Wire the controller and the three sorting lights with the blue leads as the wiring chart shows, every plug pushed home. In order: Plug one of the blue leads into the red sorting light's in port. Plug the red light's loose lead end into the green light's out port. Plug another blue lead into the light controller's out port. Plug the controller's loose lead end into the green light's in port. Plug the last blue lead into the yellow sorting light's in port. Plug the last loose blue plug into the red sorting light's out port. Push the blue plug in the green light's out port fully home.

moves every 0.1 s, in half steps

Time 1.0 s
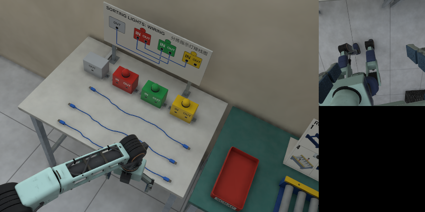C555 R512776352501600499596499472138e441692301

hold
B503501499
B511503496
B522506492
B534509489
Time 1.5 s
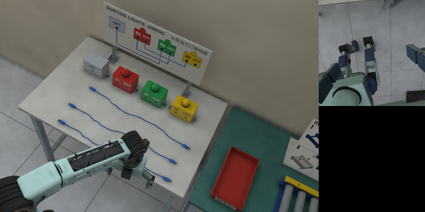C555 R513775357500600500595499470138e441692306

B543512486
B551514482
B557515480
B561516479
B563517479
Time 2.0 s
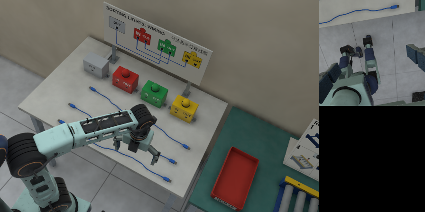C555 R518776383500600500593499463138e443692335

B563517478
B561516479
B557515480
B551514482
B542512485
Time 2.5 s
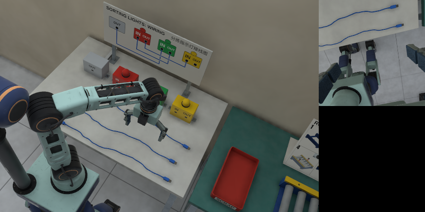C555 R526776409500600499590499456138e447692368

B533509489
B523506492
B513503496
hold
hold
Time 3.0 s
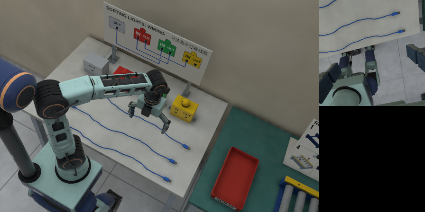C555 R528776416500600499589499455138e449692379

hold
hold
hold
hold
hold
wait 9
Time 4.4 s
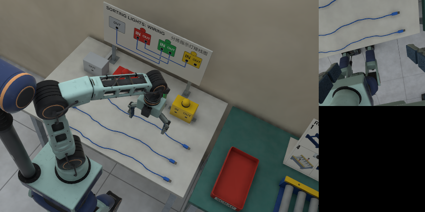C555 R528776416500600499589499455138e449692379

R502508508500496500460
R503518519500492500460
R508530535500486500460
R511540549502482499460
R513550566502476499460
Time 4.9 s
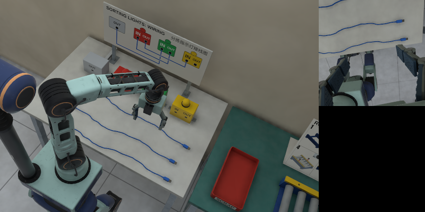C555 R530783425500600500594499466099e454691382

R510558577502472499460
R501562586504470498460
R491564592504468500460
R476562589504468500468
R463562586504468498500
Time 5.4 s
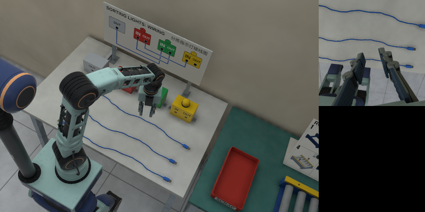C555 R527800448500600501600500494030e468693391

R450556584504468498500
R443552579504468500500
R437550576504468500500
R429548575504468500500
R424546578504468500500
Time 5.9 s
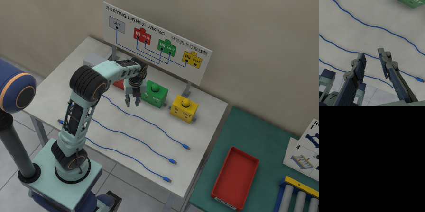C555 R510814470500600504597499524031e474696401

R423542576504468500500
R423542576505468502500
R422542574504468503500
R425544571504470503500
R427542570503470501500
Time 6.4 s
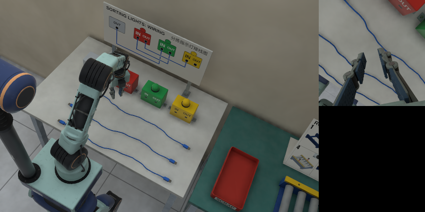C555 R489826489497600505586500552031e478702415

R426540568503468501500
R424538569504468503500
R425536571504468503500
R428536573504470503500
R433536569504472503500
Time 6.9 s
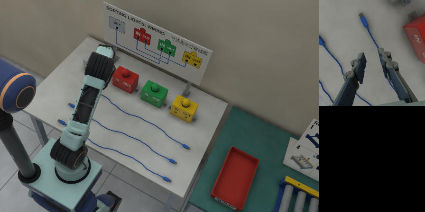C555 R469836508494600505567500574031e479712433

R440534560503476501500
R452526549503480501500
R462520539503484501500
R475512525503488501500
R484508516503492501500
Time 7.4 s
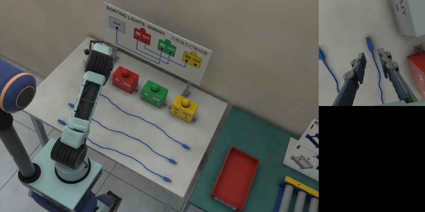C555 R458842519492600505554500584031e476722444

R493504508
R498502501
hold
hold
R500510500
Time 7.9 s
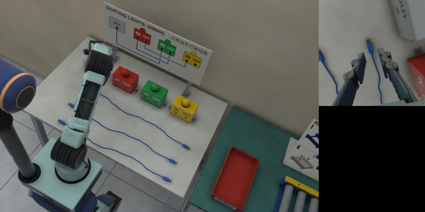C555 R457843520492600506554499584031e476722445

R497524499
R496542497
R495552496
R495552496
R496546497
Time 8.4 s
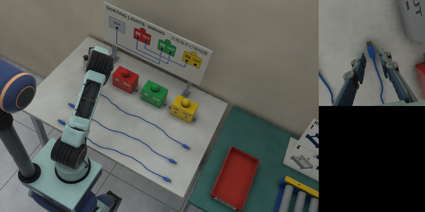C555 R456855519492600506554500584031e476727449

R497534499
R497522499
hold
hold
R500500500
hold
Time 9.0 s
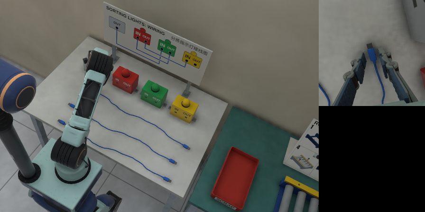C555 R456859519492600506554499584031e476730451

R500500500500500500469
hold
hold
hold
hold
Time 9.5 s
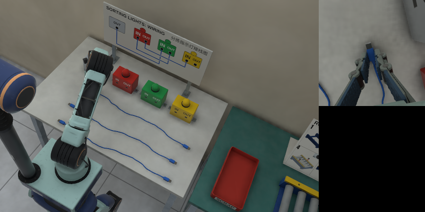C555 R456859519492600506554499584014e476730451

hold
hold
R500490500
R502480499
R505472497500506500500
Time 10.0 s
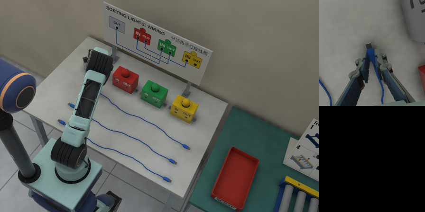C555 R456856518492600506554499584014e476729450

R507470496500514500500
R507468496498524501500
R510472497498530501500
R511472499500532500500
R511474499500530500500
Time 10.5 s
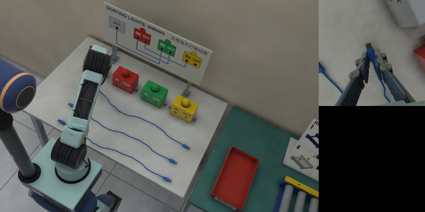C555 R458848518493599508573499568014e474723446

R509478500500526500500
R506484499500518500500
R502492499500510500500
hold
R501500502
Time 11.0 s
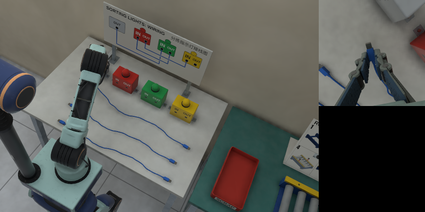C555 R459845518494599509581499559014e472720444

hold
R502500499500502500500
R507500496500514500500
R515498494500528500500
R519496494500534500500
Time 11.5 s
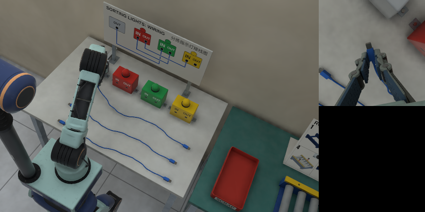C555 R462845517495599509588499547014e472719443

R519498494500536500500
R519498494499536498500
R521498493499536498500
R522496490500536500500
R522498490500536500500
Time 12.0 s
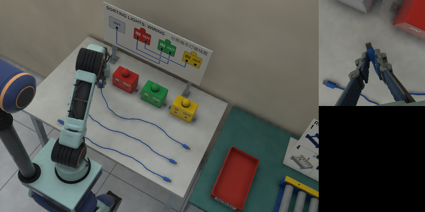C555 R468844515499599510599499515014e469717441

R522498490500538500500
R520500491500538500500
R519500492500536500500
R520500491500536500500
R520498491499536498500
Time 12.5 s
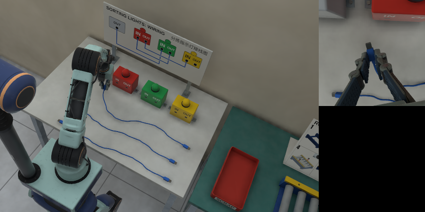C555 R474844513502599510598500480014e466715440

R519498489500536500500
R519500492500536500500
R519504497500534500500
R523508504499522498500
R526516511
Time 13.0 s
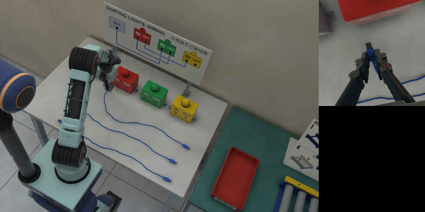C555 R479845512506599509589499455014e464716441

R527522520500502500500
R521524530
R513516527
R509508520
R506500511
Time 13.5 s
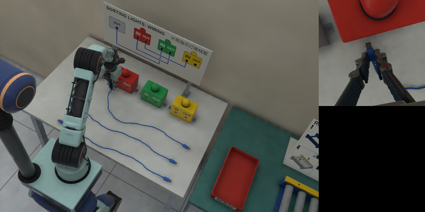C555 R484849518505599508589499454014e466721447

hold
hold
R500500500
hold
R503500505
R507500508
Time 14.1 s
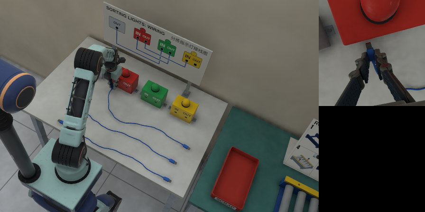C555 R484849519506599509589499454014e467722447

R508500510
R505500509
R505500509
R507500508
R507500512
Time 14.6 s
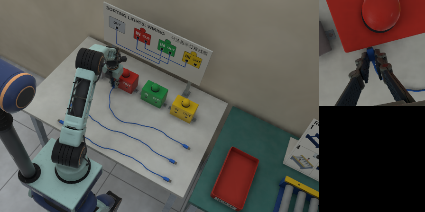C555 R486849522505599509589499454014e468724448

R506498515
R507498517
R510498518
R511500519
R512500521
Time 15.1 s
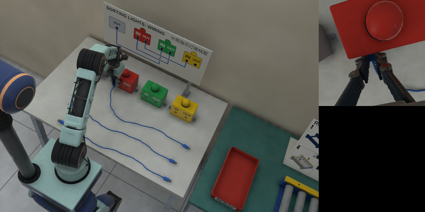C555 R487849524505600507589499454014e469726450

hold
hold
R507502508
R504502503
R504502498
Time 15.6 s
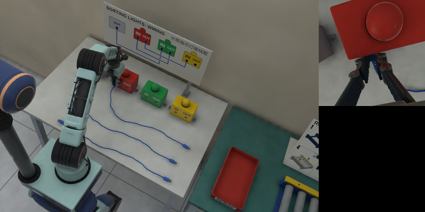C555 R487849524505600508589499454014e469726450

R502500495
hold
hold
R502500495498500501516
hold
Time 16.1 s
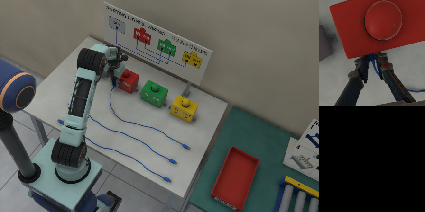C555 R487849523505600509589500455021e469725449

hold
hold
hold
R498490496
R497478490500502500500
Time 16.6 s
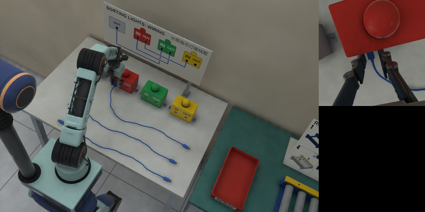C555 R487848523505600508589500454030e469724449

R493462483500508500500
R493454479500514500500
R502454470500520500500
R516460459500524500500
R543476449500528500500
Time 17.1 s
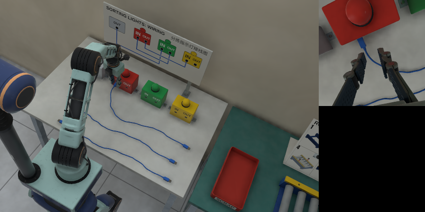C555 R489837514506599508580500440030e466715441

R564494442498530501500
R580506433498534501500
R585508431500538500500
R592504431499540498500
R593502433497538499500
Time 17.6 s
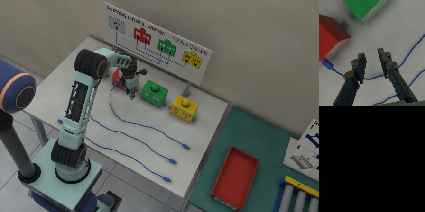C555 R512837496509599505555500417030e471711434

R592504431498538501500
R591506429500538500500
R589508429499538498500
R587510430499540498500
R587508430500540500500
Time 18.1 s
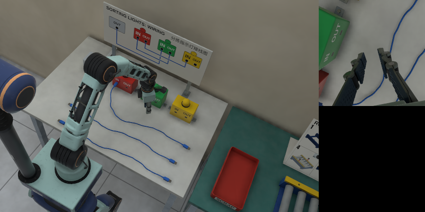C555 R536839477510600502522500402030e480711430

R590504430500538500500
R592502431499538498500
R592502434499538498500
R590504435500538500500
R585506435500538500500
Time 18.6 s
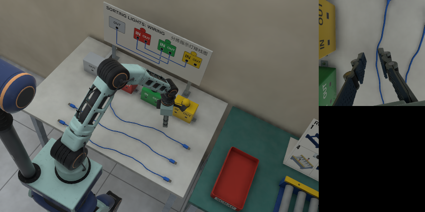C555 R561840459509600498486500401030e491715428

R587506434499538498500
R587506434499538498500
R580506438500534500500
R570506444500530500500
R557504455499526498500
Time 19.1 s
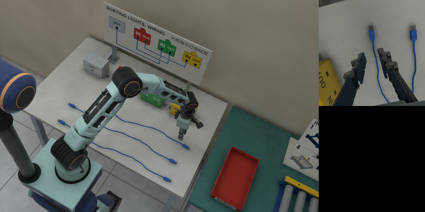C555 R582842442508600495455499411030e504723427

R545504466499520498500
R532504476501514497500
R523502483501508497500
R511500492500504500500
hold
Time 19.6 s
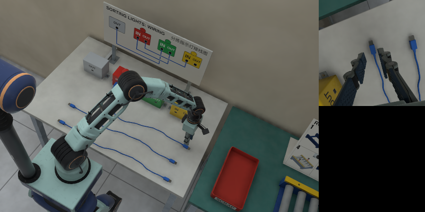C555 R588843437508600494447499416030e509726426

hold
hold
R498512501
R498526501
R496542502
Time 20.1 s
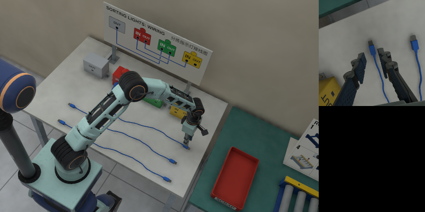C555 R588846437508600494447499415030e510728426

R496552502
R496550502
R496542500
R497530499
R498522501
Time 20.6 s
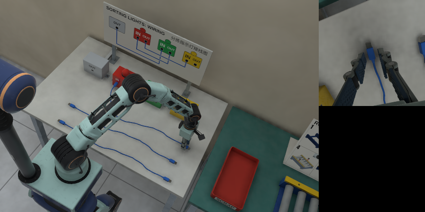C555 R587858438508600494447499415030e513733428

hold
R500504500
hold
hold
R500500500500500500470
hold
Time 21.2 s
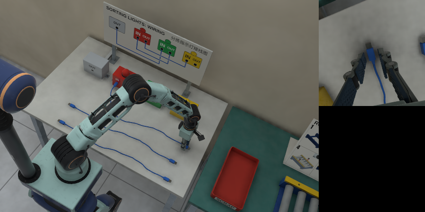C555 R587859438508600494447499415029e513734428

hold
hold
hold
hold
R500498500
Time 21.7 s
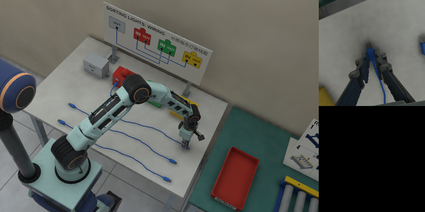C555 R587859438508600494447499415014e513734428

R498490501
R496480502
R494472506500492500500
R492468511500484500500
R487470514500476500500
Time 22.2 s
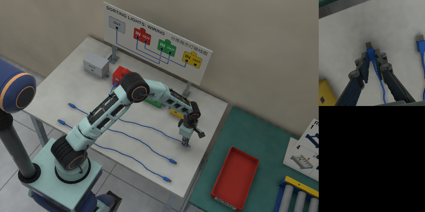C555 R586853439508600495452500412015e511730427

R486470517500470500500
R485472515500466500500
R489472513500468500500
R490478510500474500500
R490484508498482501500
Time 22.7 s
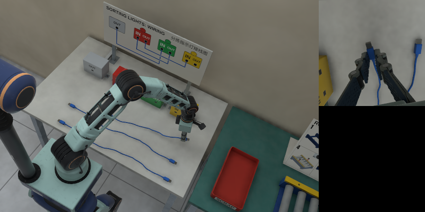C555 R583846443510599497478500402014e507724424

hold
R499496503501498502500
R500500500
hold
hold
hold
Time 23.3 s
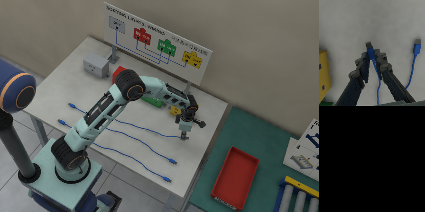C555 R582845443509600498481500402014e507723423

R489500506500492500500
R479498516500482500500
R471496525499474503500
R466496530500468504500
R462498535500466504500
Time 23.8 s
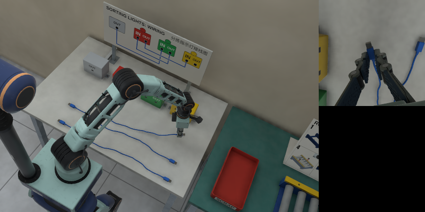C555 R576844448508600499500499400014e505721423

R460498535500464504500
R460498535500464504500
R459498534500464504500
R459498534498464505500
R459498534498466505500
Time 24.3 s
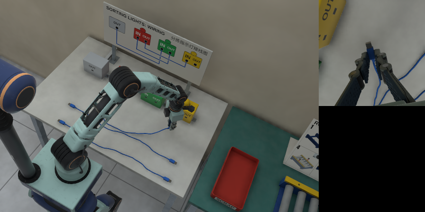C555 R565844458504600501533499406014e502718423

R462498535497466504500
R462498535499464503500
R458498536499464503500
R458498536497464504500
R458500536497464504500
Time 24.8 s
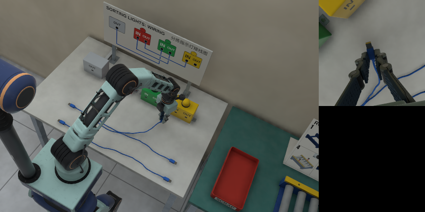C555 R554843468501600500562499422014e499717425

R460502535497464504500
R459502534497466504500
R460498535497466504500
R459498538497464504500
R461500537496468502500
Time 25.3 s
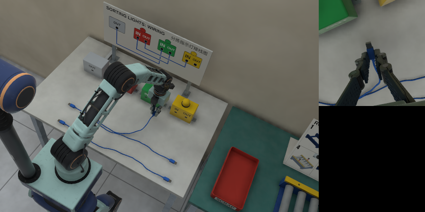C555 R543843478499600497585500447014e497718428

R471508539498480501500
R482516542
R499522539
R509520534
R513514525
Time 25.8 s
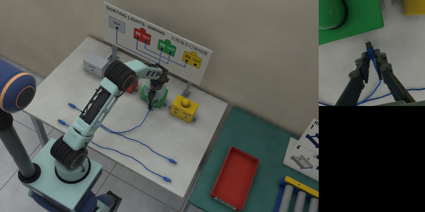C555 R539847488498600496589500454014e497724434

R512506518
R508500510
hold
hold
R500500500
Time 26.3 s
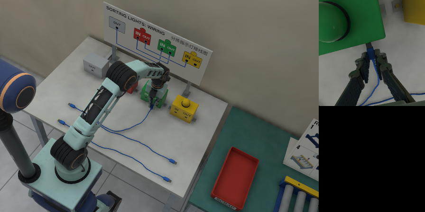C555 R541848490498600496589500454014e498726436

R501500502
R503502505
R507502508
R508502510
R506500511
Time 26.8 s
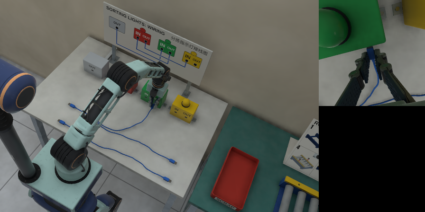C555 R542848492498600496589500454014e499727437

R503500510
R503500510
R506500511
R508498514
R509500516
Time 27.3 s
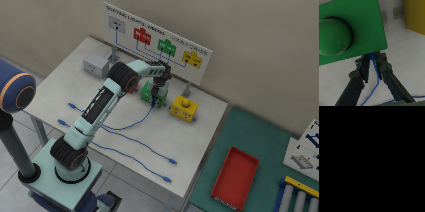C555 R543848494498600496589500454014e500730438

R508500519
R509500520
R512500521
R510500518
hold
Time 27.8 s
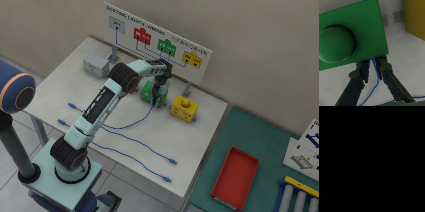C555 R544848496497600494589500454014e500732440

R506502511
R501502506
R499500503
R499500498
hold
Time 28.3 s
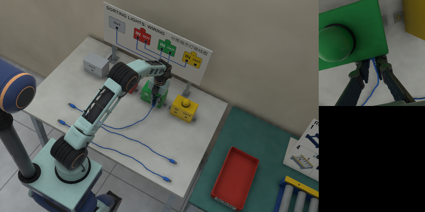C555 R544848496498600496589500454014e500731439

R500500500502500499500
hold
hold
R500500500500500500516
hold
